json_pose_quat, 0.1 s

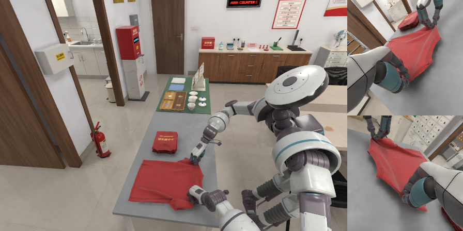R 521 -114 51, 4 4 -100, 75 66 6, 0, tips 19 55 151, 26 69 155, 5 67 153. L 520 191 55, 8 -7 -99, -73 68 -11, 0, tips 22 -54 151, 31 -70 153, 6 -67 152. Base. Camera 544 809 1075, 13 -82 -55, -99 -14 -2
{"right": {"position": [0.521, -0.114, 0.051], "rotation": [0.010, 0.414, 0.910, 0.026], "gripper": 0.000, "thumb": [0.019, 0.055, 0.151], "index": [0.026, 0.069, 0.155], "middle": [0.005, 0.067, 0.153]}, "left": {"position": [0.520, 0.191, 0.055], "rotation": [0.021, -0.399, 0.916, -0.049], "gripper": 0.000, "thumb": [0.022, -0.054, 0.151], "index": [0.031, -0.070, 0.153], "middle": [0.006, -0.067, 0.152]}, "base": [0.000, 0.000, 0.000]}

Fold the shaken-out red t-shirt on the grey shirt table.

{"right": {"position": [0.514, -0.115, 0.037], "rotation": [0.013, 0.426, 0.904, 0.022], "thumb": [0.025, 0.081, 0.139], "index": [0.029, 0.046, 0.145], "middle": [0.006, 0.060, 0.149]}, "left": {"position": [0.512, 0.191, 0.042], "rotation": [0.021, -0.425, 0.904, -0.044], "thumb": [0.026, -0.080, 0.138], "index": [0.029, -0.052, 0.145], "middle": [0.006, -0.061, 0.149]}}
